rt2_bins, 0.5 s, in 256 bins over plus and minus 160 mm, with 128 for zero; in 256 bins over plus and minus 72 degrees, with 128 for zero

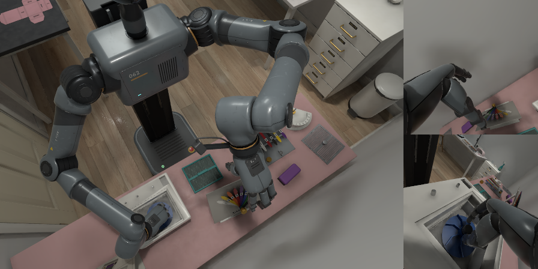R 490 -240 59, -2 1 -100, -25 97 1, 17, tips 16 23 124, 26 69 125, 6 44 75, -13 40 67. L 590 12 462, 0 0 -100, -100 0 0, 96, tips 17 13 122, 29 -106 123, 6 -107 125, -18 -107 121. Base. Camera 612 -144 1043, -31 23 -92, 54 84 3

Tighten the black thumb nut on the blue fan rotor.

0 128 128 128 128 128 128 232 128 133 128 127 125 129 128 128 128 128 128 128 128 128 128 128 128 128 0 128 128 128 128 128 128 128 128 128 128 128 128 128 128 128
